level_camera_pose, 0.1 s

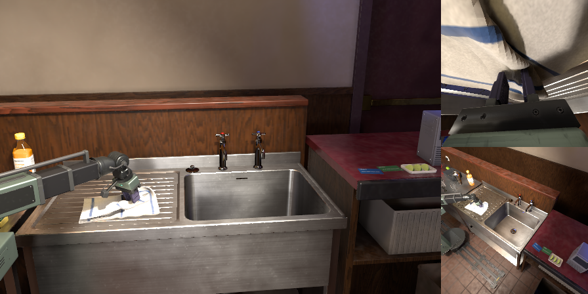R -364 660 1440, 18 95 27, -84 0 55, 26. Base. Camera 966, 0 30 95, 100 1 0
R409665610518595527416500555026 B500500500

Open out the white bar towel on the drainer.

R408663610523591534416500555029
